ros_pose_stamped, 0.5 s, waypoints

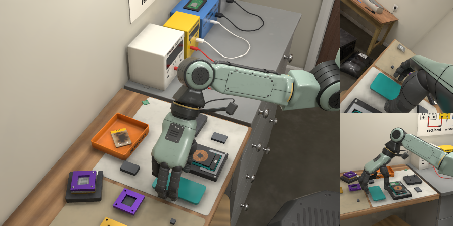R 591 272 37, 0 0 -100, 28 96 0, 71, tips 20 9 149, 30 100 150, 8 99 150, -13 49 80. Base. Camera 495 897 835, 13 -73 -68, -98 -18 0
pose: {position: {x: 0.5906, y: 0.2716, z: 0.0368}, orientation: {x: -0.142, y: -0.990, z: 0.001, w: 0.002}}
gripper: {position: 0.0714}
thumb: {thumb_x: 0.0195, thumb_y: 0.0092, thumb_z: 0.1490}
index: {index_x: 0.0304, index_y: 0.1001, index_z: 0.1503}
middle: {middle_x: 0.0080, middle_y: 0.0993, middle_z: 0.1502}
ring: {ring_x: -0.0134, ring_y: 0.0489, ring_z: 0.0798}
base: {forward: 0.0000, left: 0.0000, turn_left: 0.000}

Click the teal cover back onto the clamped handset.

pose: {position: {x: 0.5890, y: 0.2712, z: 0.0285}, orientation: {x: -0.142, y: -0.990, z: -0.008, w: -0.001}}
gripper: {position: 0.0660}
thumb: {thumb_x: 0.0196, thumb_y: 0.0135, thumb_z: 0.1490}
index: {index_x: 0.0304, index_y: 0.0986, index_z: 0.1503}
middle: {middle_x: 0.0081, middle_y: 0.0980, middle_z: 0.1500}
ring: {ring_x: -0.0134, ring_y: 0.0479, ring_z: 0.0798}
base: {forward: 0.0001, left: 0.0000, turn_left: 0.000}
